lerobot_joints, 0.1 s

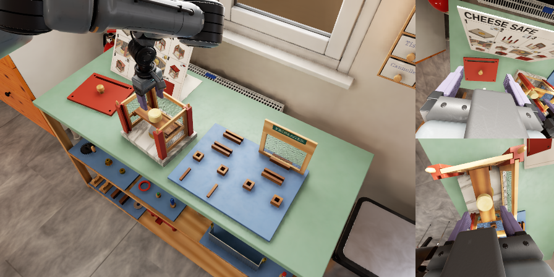R joints 63 26 -106 94 -63 -26 71, 367 -114 204, 0 0 -100, 99 -12 0, 68. L joints 30 -2 11 74 -29 -106 19, 587 259 339, 0 0 -100, 0 -100 0, 94. Torso joints 784. Base. Camera -177 -714 978, 52 34 -79, 55 -84 0
{"right_j1.pos": 62.8, "right_j2.pos": 26.4, "right_j3.pos": -106.1, "right_j4.pos": 94.0, "right_j5.pos": -62.5, "right_j6.pos": -26.0, "right_j7.pos": 71.3, "right_grip.pos": 73, "left_j1.pos": 30.3, "left_j2.pos": -2.3, "left_j3.pos": 10.9, "left_j4.pos": 74.3, "left_j5.pos": -28.6, "left_j6.pos": -105.7, "left_j7.pos": 19.4, "left_grip.pos": 100, "t1.pos": 783.9, "forward.pos": 0.0, "left.pos": 0.0, "turn_left.pos": 0.0}

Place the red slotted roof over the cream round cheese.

{"right_j1.pos": 66.1, "right_j2.pos": 27.9, "right_j3.pos": -106.1, "right_j4.pos": 98.5, "right_j5.pos": -65.3, "right_j6.pos": -24.7, "right_j7.pos": 74.8, "right_grip.pos": 69, "left_j1.pos": 30.3, "left_j2.pos": -2.3, "left_j3.pos": 10.9, "left_j4.pos": 74.3, "left_j5.pos": -28.6, "left_j6.pos": -105.7, "left_j7.pos": 19.5, "left_grip.pos": 100, "t1.pos": 783.8, "forward.pos": 0.0, "left.pos": 0.2, "turn_left.pos": 0.0}
